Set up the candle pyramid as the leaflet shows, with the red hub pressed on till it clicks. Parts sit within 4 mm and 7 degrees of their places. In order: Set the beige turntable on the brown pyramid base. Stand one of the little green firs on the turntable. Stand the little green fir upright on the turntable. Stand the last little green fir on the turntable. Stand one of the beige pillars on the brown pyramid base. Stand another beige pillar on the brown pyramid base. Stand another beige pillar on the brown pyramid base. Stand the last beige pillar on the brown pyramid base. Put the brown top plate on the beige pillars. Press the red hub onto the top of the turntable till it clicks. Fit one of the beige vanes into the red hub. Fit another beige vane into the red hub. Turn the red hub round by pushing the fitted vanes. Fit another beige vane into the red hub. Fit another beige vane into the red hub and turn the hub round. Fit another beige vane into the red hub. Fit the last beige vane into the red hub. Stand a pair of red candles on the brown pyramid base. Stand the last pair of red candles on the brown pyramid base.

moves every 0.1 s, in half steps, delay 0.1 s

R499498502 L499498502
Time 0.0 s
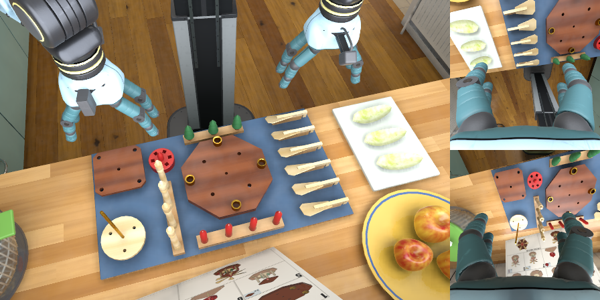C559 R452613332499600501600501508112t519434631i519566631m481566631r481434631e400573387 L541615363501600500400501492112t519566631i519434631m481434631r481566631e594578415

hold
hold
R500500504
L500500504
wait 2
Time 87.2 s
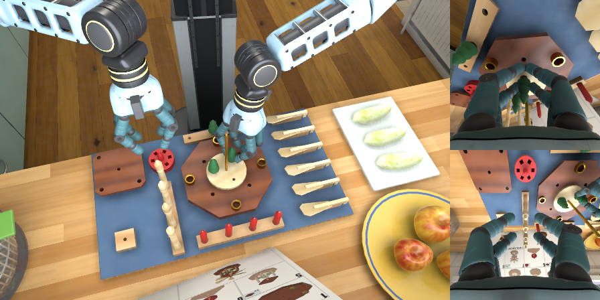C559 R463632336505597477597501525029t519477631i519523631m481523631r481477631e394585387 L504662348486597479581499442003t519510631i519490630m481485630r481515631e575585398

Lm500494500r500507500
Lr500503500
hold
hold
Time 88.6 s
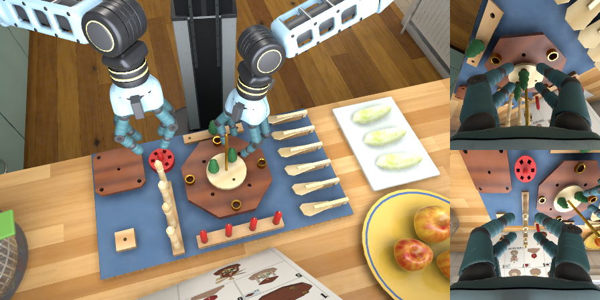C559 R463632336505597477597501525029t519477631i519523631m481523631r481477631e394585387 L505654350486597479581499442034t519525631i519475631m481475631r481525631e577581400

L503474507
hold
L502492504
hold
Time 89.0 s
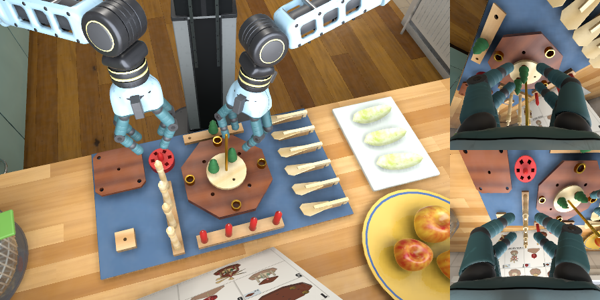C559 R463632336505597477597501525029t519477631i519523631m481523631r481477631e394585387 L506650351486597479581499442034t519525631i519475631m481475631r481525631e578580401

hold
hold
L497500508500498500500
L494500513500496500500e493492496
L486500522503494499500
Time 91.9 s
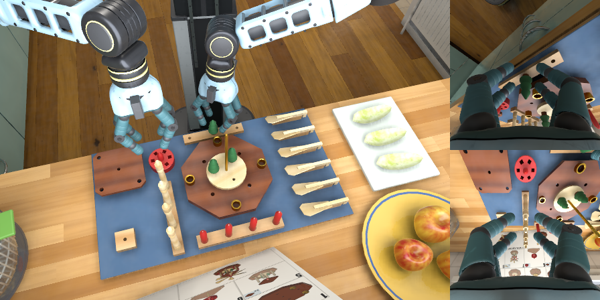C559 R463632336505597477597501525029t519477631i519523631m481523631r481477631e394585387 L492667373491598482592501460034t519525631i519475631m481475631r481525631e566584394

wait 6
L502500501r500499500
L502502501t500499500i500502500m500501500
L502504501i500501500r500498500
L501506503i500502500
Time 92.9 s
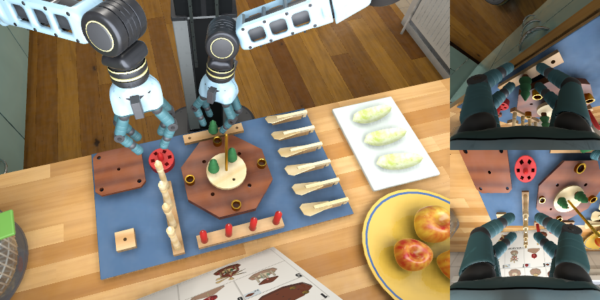C559 R463632336505597477597501525029t519477631i519523631m481523631r481477631e394585387 L492668373491598482592501460033t519525631i519476631m481475631r481525631e566584394

L501506503t500499500m500502500
L501506503m500501500r500499500
hold
hold
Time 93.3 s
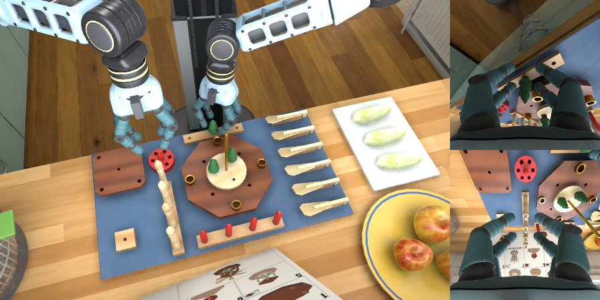C559 R463632336505597477597501525029t519477631i519523631m481523631r481477631e394585387 L492669373491598482592501460030t519523631i519477631m481477631r481524631e566585394

hold
Lt500494500i500506500m500505500r500495500
hold
Lt500494500i500506500r500495500
Lt500494500i500506500m500505500r500495500
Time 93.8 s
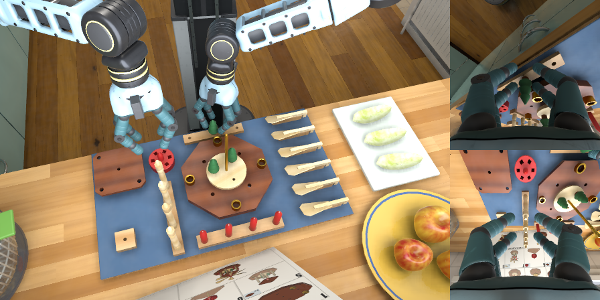C559 R463632336505597477597501525029t519477631i519523631m481523631r481477631e394585387 L492669373491598482592501460021t519518631i519481631m481480631r481520631e566585394

Lt500494500i500506500m500504500r500495500
Lt500494500i500506500m500504500r500495500
Lt500494500i500506500m500500501r500499500
Lt500494500i500506500m500499500
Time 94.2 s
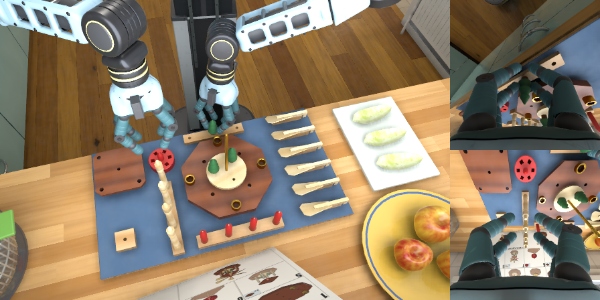C559 R463632336505597477597501525029t519477631i519523631m481523631r481477631e394585387 L492669373491598482592501460008t519512631i519488631m481483631r481517632e566585394

Lt500494500i500506500
Lt500495500i500506500
Lt500498498i500504498m500506498r500494498
Lt500496497i500507496m500511497r500489496
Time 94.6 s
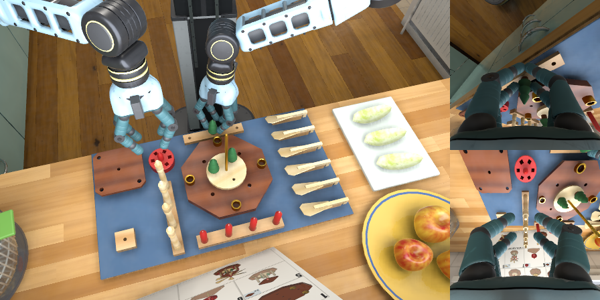C559 R463632336505597477597501525029t519477631i519523631m481523631r481477631e394585387 L492669373491598482592501460000t519506632i519493632m481482631r481517632e566585394

hold
Lt500495498i500508496m500510497r500490497
Li500507497r500490497
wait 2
L501498503
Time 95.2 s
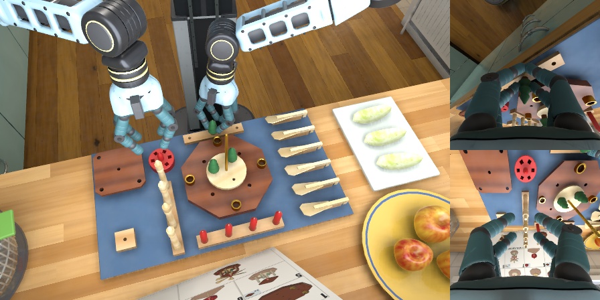C559 R463632336505597477597501525029t519477631i519523631m481523631r481477631e394585387 L492669373491598482592501460000t519506630i519494631m481485631r481515631e566585394

L501496503
L501492503
L501488503t500495498i500508496m500510497r500489496
L501482503t500494498i500509496m500511497
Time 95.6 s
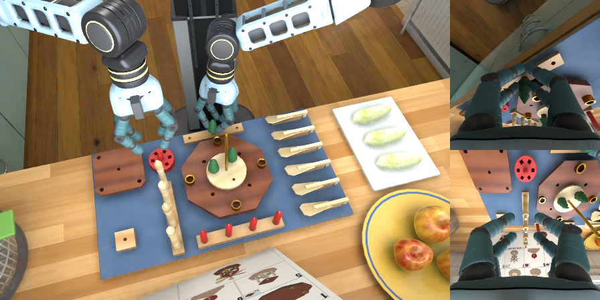C559 R463632336505597477597501525029t519477631i519523631m481523631r481477631e394585387 L492669373491598482592501460000t519506630i519494631m481485631r481514631e566585394

L501474503m500511496
L503468502500502500500
L506462501500504500500
L509458501501506498500
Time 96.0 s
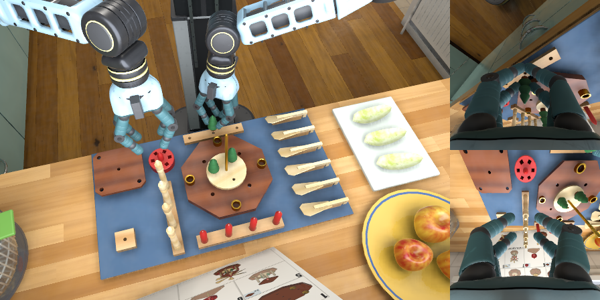C559 R463632336505597477597500525029t519477631i519523631m481523631r481477631e394585387 L492664373491598482591501460000t519505631i519494631m481485631r481514631e567583394

L514456497501510498500
L521462492501516498500
L528470485500522500500
L537478478500528500500
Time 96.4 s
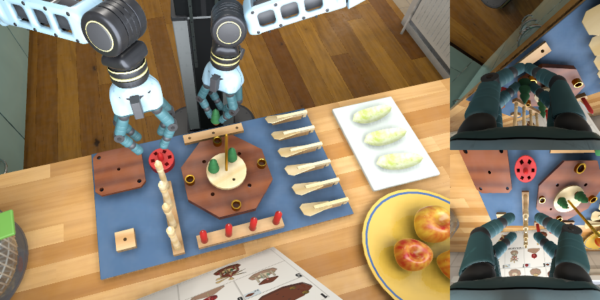C559 R463632336505597477597500525029t519477631i519523631m481523631r481477631e394585387 L495657372490598483588500453000t519505631i519494631m481485631r481514631e570580396

L544486476500534500500e540492523
L549492474500538500500
L550494473500540500500
L552492469500540500500
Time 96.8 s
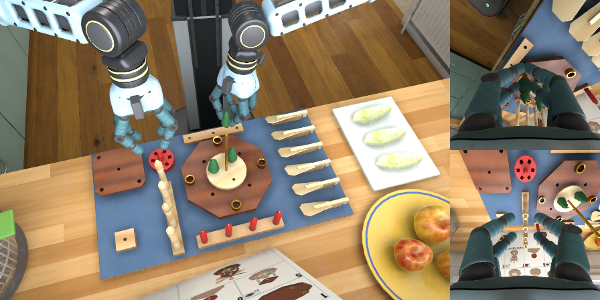C559 R463632336505597477597500525029t519477631i519523631m481523631r481477631e394585387 L503655367487598485577501436000t519505631i519494631m481485631r481514631e577578400

L553492467500540500500
L553492467498540499500
L549492467498542499500
L540494466498542499500
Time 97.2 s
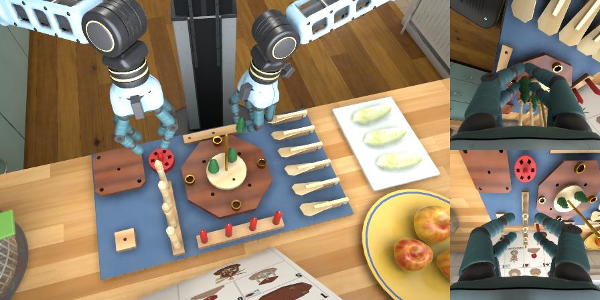C559 R463632336505597477597500525029t519477631i519523631m481523631r481477631e394585387 L512653361483598489559501419000t519505631i519494631m481485631r481514631e584579405

L531496465500542500500
L522498464500542500500
L515498462498542499500
L507498459498542499500
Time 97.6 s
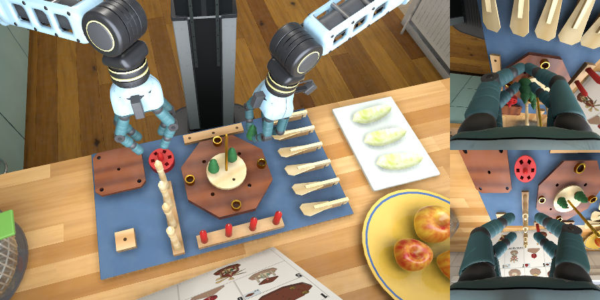C559 R463632336505597477597501525029t519477631i519523631m481523631r481477631e394585387 L517653355481598494536501407000t519505631i519494631m481486631r481514631e586581406

L502498459498542499500
L502498459500542500500
L502498459498542499500
L504500460498540499500
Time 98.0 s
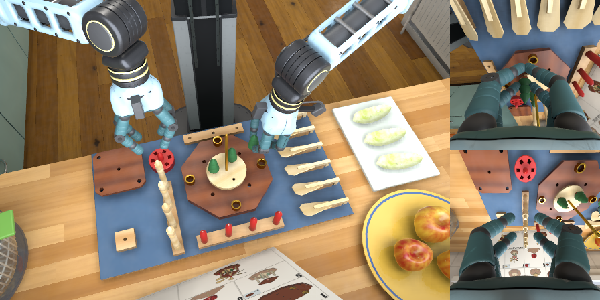C559 R463632336505597477597501525029t519477631i519523631m481523631r481477631e394585387 L518653347480598499511501401000t519505631i519494631m481486631r481514631e582583403

L501498461497540501500
L500500462500540500500
L497500463500542500500
L491500466498540499500
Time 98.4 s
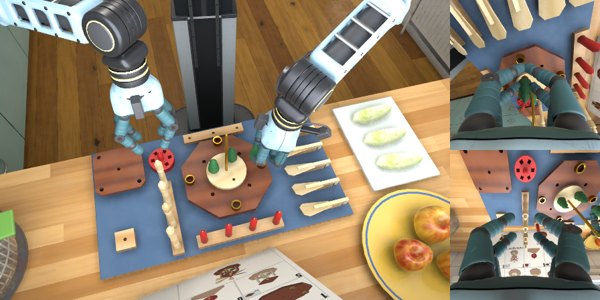C559 R463632336505597477597501525029t519477631i519523631m481523631r481477631e394585387 L518653340481598504486502401000t519505631i519494631m481486631r481514631e577585399

L484500469497538501500
L479500473497536501500
L474502477497534501500
L470504481498532499500
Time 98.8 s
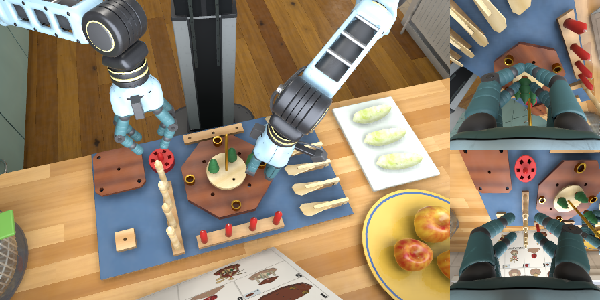C559 R463632336505597477597501525029t519477631i519523631m481523631r481477631e394585387 L516653334482598509463501407000t519505631i519494631m481486631r481514631e568588395

L466506483498530499500
L466506486498526499500
L470506491498520499500
L476508497498514499500
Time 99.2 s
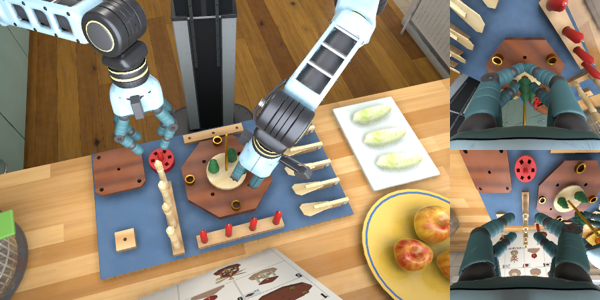C559 R463632336505597477597501525029t519477631i519523631m481523631r481477631e394585387 L510654331484598511447501415000t519505631i519494631m481486631r481514631e558589391

L483510501499510502500
L489514503
L493514503
L498512503
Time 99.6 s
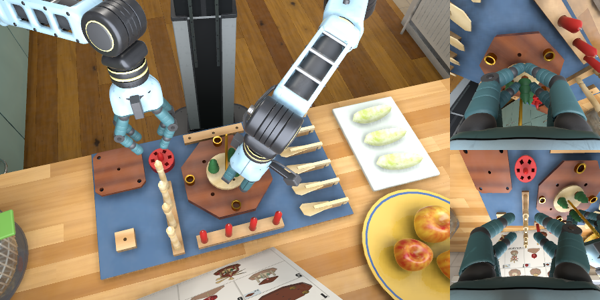C559 R463632336505597477597501525029t519477631i519523631m481523631r481477631e394585387 L507657330484598512442501419000t519505631i519494631m481486631r481514631e554591390

L501510503
L501506503
L501504503
hold
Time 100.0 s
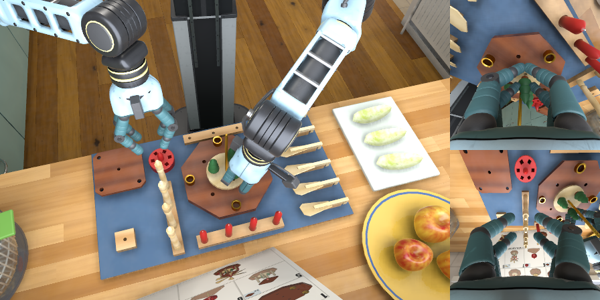C559 R463632336505597477597501525029t519477631i519523631m481523631r481477631e394585387 L506658330484598512442501419000t519505631i519494631m481486631r481514631e553592390

hold
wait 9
L501498506
hold
hold
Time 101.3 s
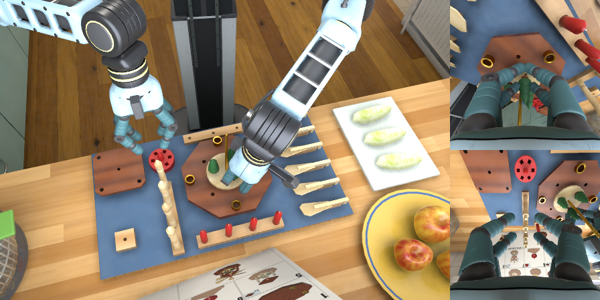C559 R463632336505597477597500525029t519477631i519523631m481523631r481477631e394585387 L506659330484598512442501419000t519505631i519494631m481486631r481514631e553592390

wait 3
L501500503
L501502503
hold
L500502504
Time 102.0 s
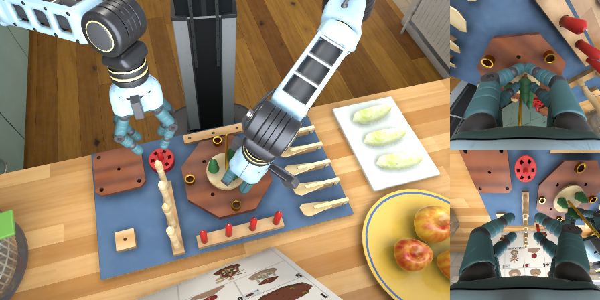C559 R463632336505597477597501525029t519477631i519523631m481523631r481477631e394585387 L506659330484598512442501419000t519505631i519494631m481486631r481514631e553592390

L501502503
L501504503
L501504503
L501506503
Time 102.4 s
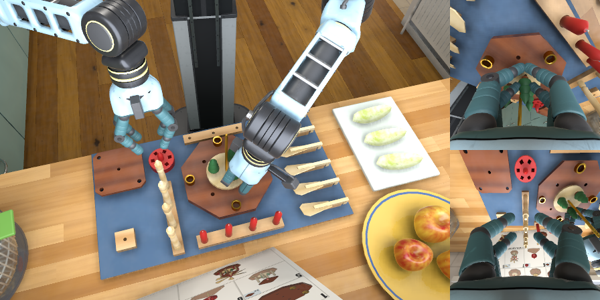C559 R463632336505597477597501525029t519477631i519523631m481523631r481477631e394585387 L506660330484598512442501419000t519505631i519494631m481486631r481514631e553593390

hold
L502506504
L502506504
L502506504
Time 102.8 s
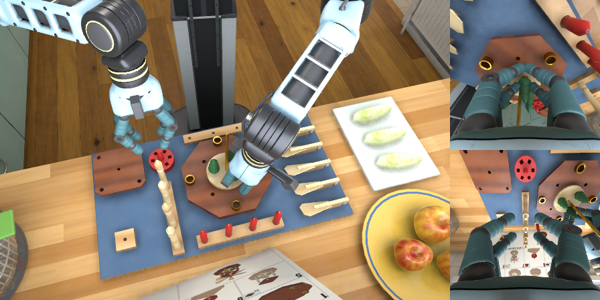C559 R463632336505597477597501525029t519477631i519523631m481523631r481477631e394585387 L506661330484598512442500419000t519505631i519494631m481486631r481514631e553593390

hold
hold
hold
hold
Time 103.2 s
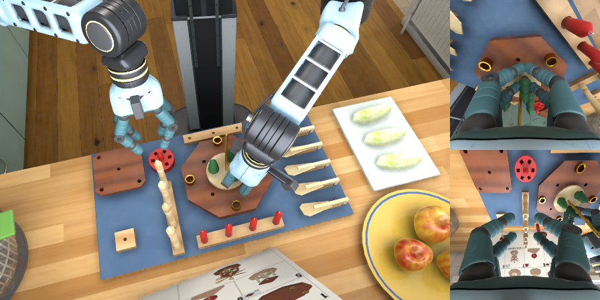C559 R463632336505597477597501525029t519477631i519523631m481523631r481477631e394585387 L506661330484598512442500419000t519505631i519494631m481486631r481514631e553594390

hold
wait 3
Lt500497498i500506497m500508497r500491497
Lt500506500i500497499m500501499r500499499
Lt500516501i500485501m500492500r500507500
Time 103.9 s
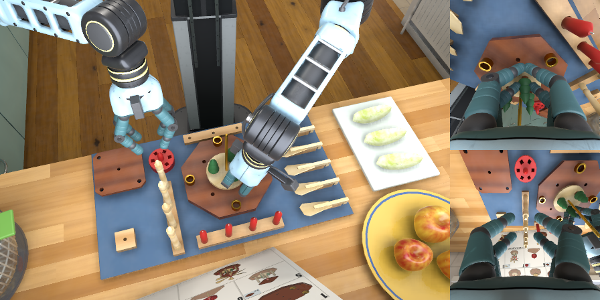C559 R463632336505597477597501525029t519477631i519523631m481523631r481477631e394585387 L506661330484598512442500419000t519506631i519493631m481486631r481514631e553594390

Lt500519501i500482501m500490500r500511500
Li500484501m500489500r500511500
Lm500494500r500507500
Lr500503500
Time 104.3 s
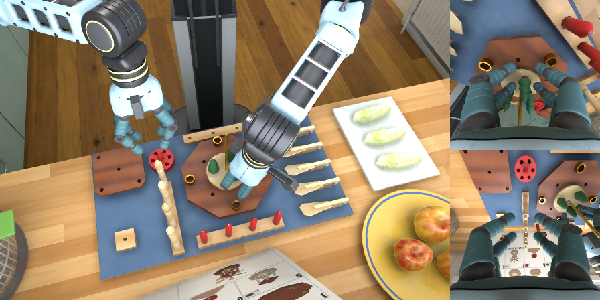C559 R463632336505597477597501525029t519477631i519523631m481523631r481477631e394585387 L506661330484598512442501419030t519524632i519477631m481476631r481524631e553594390

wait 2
Lr500499500
L502498504
L502494504
L503486502
L504476500
L507466500
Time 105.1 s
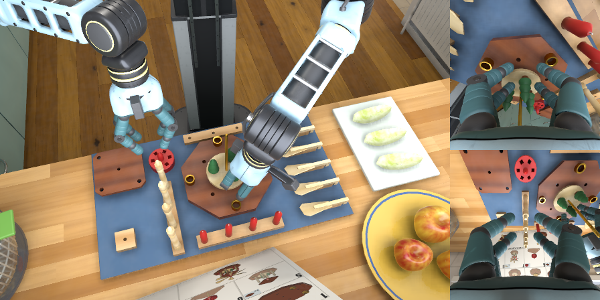C559 R463632336505597477597501525029t519477631i519523631m481523631r481477631e394585387 L507661330484598512442501419034t519525632i519475631m481475631r481525631e553593390

L508458498
L512452496
L517452496498502499500
L524450496499506497500
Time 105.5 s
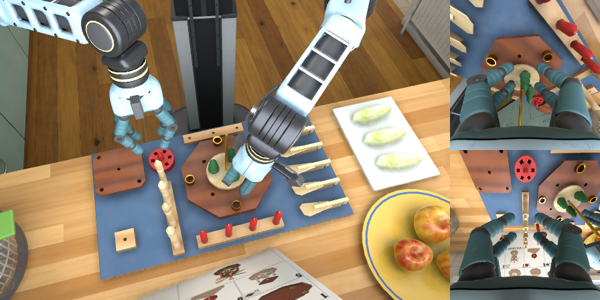C559 R463632336505597477597501525029t519477631i519523631m481523631r481477631e394585387 L508654329484598512442500419034t519525632i519475631m481475631r481525631e554590390

L533452497499510497500
L543450496499514497500
L550452499497518498500
L552452507498522496500t500499500i500501500m500501500
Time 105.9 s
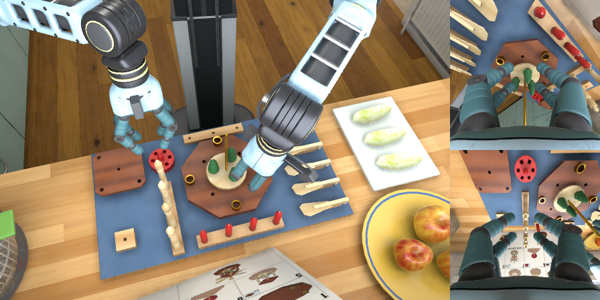C559 R463632336505597477597500525029t519477631i519523631m481523631r481477631e394585387 L513646328486598512438501422034t519525632i519475631m481475631r481525631e556586391

L552456519496524495500
L550458534494526494500t500497499i500504499m500503499r500497499
L548462547493528496500t500494498i500509498m500508498r500491498e567468528
L548464559493530496500t500497499i500503499m500502499r500497499
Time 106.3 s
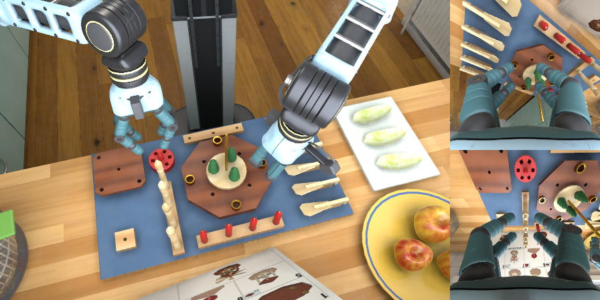C559 R463632336505597477597500525029t519477631i519523631m481523631r481477631e394585387 L522638330490599511428500431032t519524631i519476631m481476631r481524631e563582393

L548466566493532496500t500495499i500506499m500506499r500494499
L547466568492532495500t500500501i500500501m500499501r500500501
L545468568492532495500t500497500i500505499m500505500r500495499
L545466568494532494500t500501501i500500501m500499501r500501501
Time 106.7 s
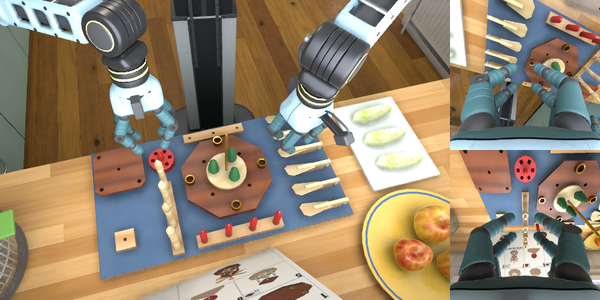C559 R463632336505597477597500525029t519477631i519523631m481523631r481477631e394585387 L531632340494600506416499446021t519519630i519482630m481481630r481519630e577577401

L545464568494534494500t500497499i500505499m500505499r500495499
L542464564494532494500t500499500i500500501m500500501r500500501
L538468557494528494500t500496499i500505499m500505499r500494499
L530474547496522495500t500500501i500501500m500500501r500500501
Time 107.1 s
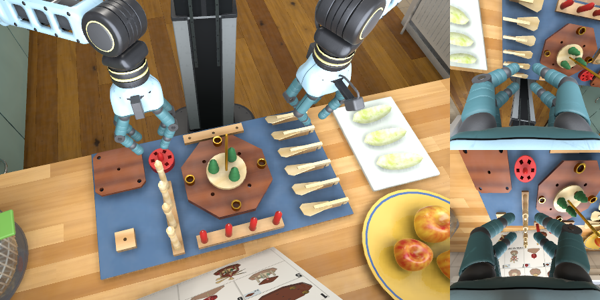C559 R463632336505597477597500525029t519477631i519523631m481523631r481477631e394585387 L539626351499600502407499464017t519518630i519484630m481483630r481516630e589574410

L521482534499516497500t500497499i500506498m500506498r500494498
L512490522500510500500t500502501i500496501m500498501r500504501
hold
Lt500502501
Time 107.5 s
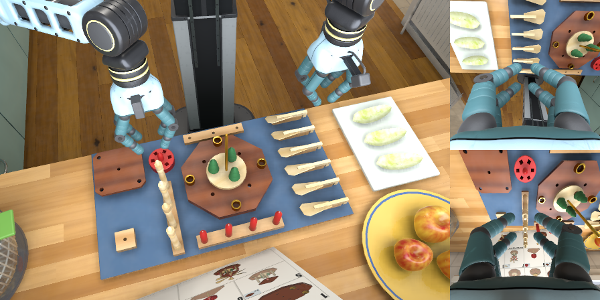C559 R463632336505597477597501525029t519477631i519523631m481523631r481477631e394585387 L543622358501600499403500474013t519516630i519487629m481486630r481513630e594574416

hold
hold
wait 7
R501502503
R501504503
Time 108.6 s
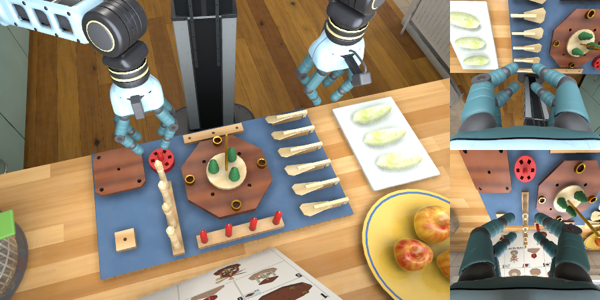C559 R463632336505597477597501525029t519477631i519523631m481523631r481477631e394585387 L544622358500600500403500475020t519518631i519482631m481483631r481518631e594574416

R501510503
R499514502
R499520502
R498524503
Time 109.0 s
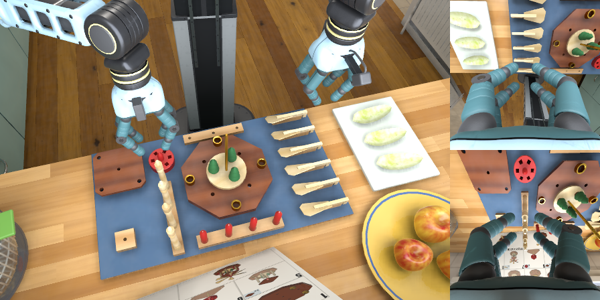C559 R464633336505597477597501525029t519477631i519523631m481523631r481477631e394585387 L544622358500600500403500475020t519518631i519482631m481483631r481518631e594574416

R498528503
R499530502
R501530503
R501530503t500501500r500501500
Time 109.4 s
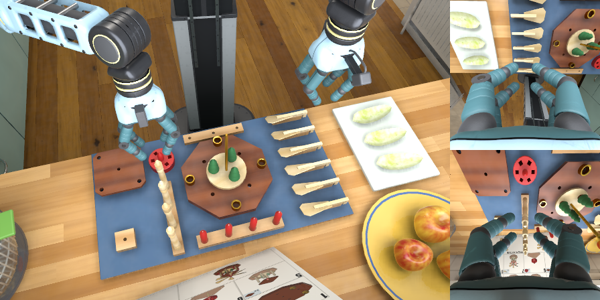C559 R464638336505597477597501525029t519477631i519523631m481523631r481477631e393587387 L544622358500600500403500475020t519518631i519482631m481483631r481518631e594574416

R501530503
R499530502
R500526500
R500522500
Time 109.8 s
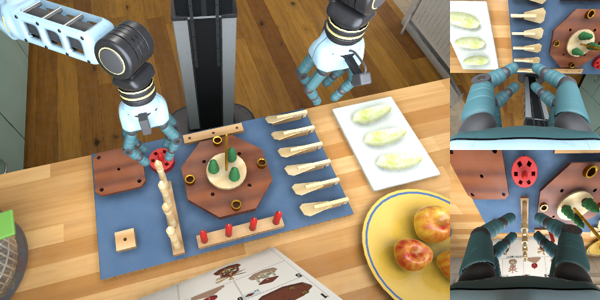C559 R464644336505597477597501525028t519478631i519523631m481523631r481478631e394590387 L544622358500600500403500475020t519518631i519482631m481483631r481518631e594574416

R500514500
R499508502
hold
hold
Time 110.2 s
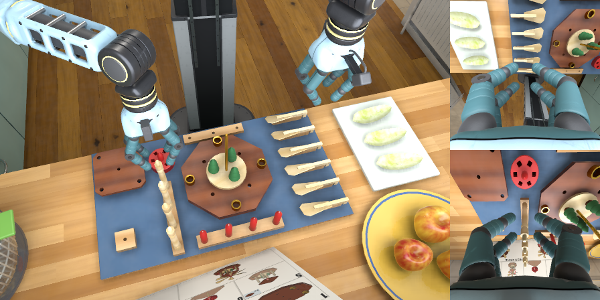C559 R464647336505597477597501525028t519478631i519523631m481523631r481478631e394591387 L544622358500600500403500475020t519518631i519482631m481483631r481518631e594574416

hold
hold
R501500503
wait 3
R498500503i500499500m500499500
R498502503t500501500i500499500r500501500
R495504504t500505499i500495499m500494499r500506499
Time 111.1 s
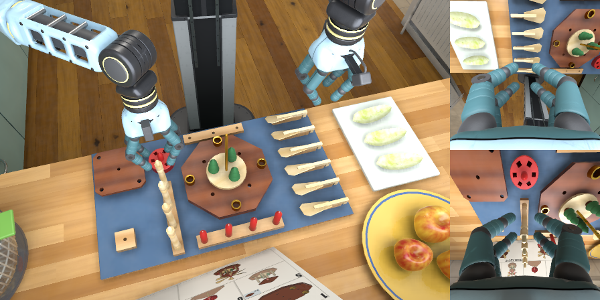C559 R464647336505597477597501525028t519478631i519523631m481523631r481478631e394591387 L544622358500600500403500475020t519518631i519482631m481483631r481518631e594574416

R497504505t500502500i500497500m500497500r500502500
R498504503t500504499i500495499m500495499r500505499
R498504503t500499500i500500501m500500501r500499500
Rm500501500
